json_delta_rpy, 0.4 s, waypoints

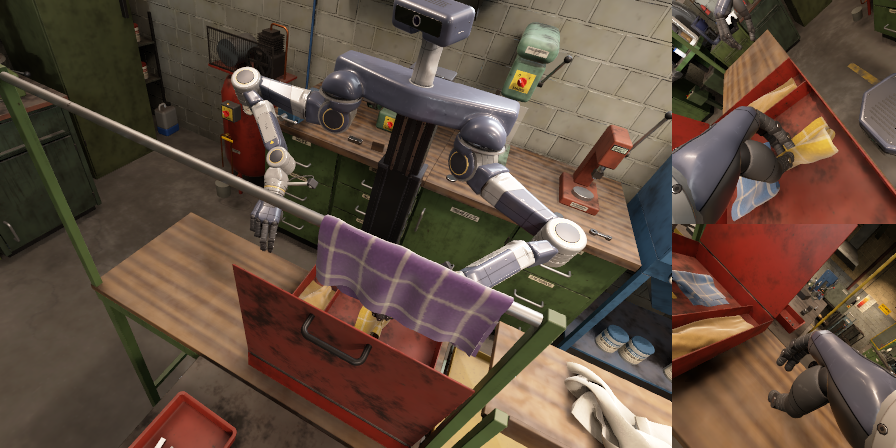R 444 -206 136, 29 10 -95, 90 32 31, 36, tips 15 21 124, 24 73 126, 6 72 125, -10 41 66, -21 39 60. L 461 165 93, 0 0 -100, 1 100 0, 0, tips 16 -42 122, 24 -56 125, 6 -57 124, -11 -43 56, -22 -42 51. Base. Camera 1052 180 873, -71 -24 -66, -44 89 15

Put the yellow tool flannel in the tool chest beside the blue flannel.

{"right": {"position": {"x": 0.0, "y": -0.2, "z": -0.1}, "grip": 0.37, "thumb": {"thumb_x": 0.2, "thumb_y": -0.1, "thumb_z": 0.0}, "index": {"index_x": 0.0, "index_y": 0.1, "index_z": 0.0}, "middle": {"middle_x": 0.0, "middle_y": -0.4, "middle_z": 0.0}, "ring": {"ring_x": 0.0, "ring_y": 0.1, "ring_z": -0.4}, "little": {"little_x": 0.2, "little_y": 0.2, "little_z": -0.5}}, "left": {"position": {"x": 2.0, "y": -81.0, "z": 55.1}, "rotation": {"roll": -0.1, "pitch": 0.0, "yaw": 0.1}, "thumb": {"thumb_x": -0.1, "thumb_y": -10.0, "thumb_z": -4.0}, "index": {"index_x": -1.5, "index_y": 7.7, "index_z": -3.0}, "middle": {"middle_x": -0.6, "middle_y": 4.2, "middle_z": -1.7}, "ring": {"ring_x": -0.2, "ring_y": -0.3, "ring_z": -0.2}, "little": {"little_x": 0.5, "little_y": 0.2, "little_z": 0.3}}, "base": {"forward": 0.0, "left": -0.1, "turn_left": 0.0}}
